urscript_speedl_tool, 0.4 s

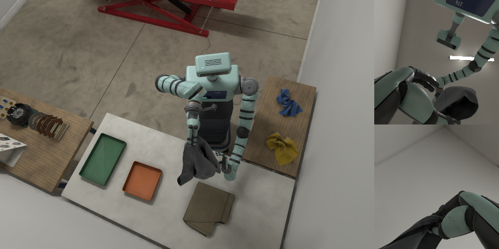R -53 740 210, -10 53 -84, -6 -85 -52, 0, tips 12 34 105, 18 40 105, 3 40 105. L 37 1267 261, -81 -58 1, -48 65 -59, 62, tips 13 -2 105, 18 -76 105, 3 -76 105. Base. Camera 1580, -9 93 36, 99 10 0

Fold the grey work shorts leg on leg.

speedl(in_tool([0.001, -0.001, -0.001, 0.00, 0.00, 0.00]), a=5) # right
rq_move(255) # right
set_thumb([0.000, 0.000, 0.000]) # right
set_index([0.000, 0.000, 0.000]) # right
set_middle([0.000, 0.000, 0.000]) # right
speedl(in_tool([-0.007, -0.021, 0.053, 0.00, 0.00, 0.00]), a=5) # left
rq_move(60) # left
set_thumb([0.000, 0.000, 0.000]) # left
set_index([0.000, 0.000, 0.000]) # left
set_middle([0.000, 0.000, 0.000]) # left
set_base([0.000, 0.000, 0.000])
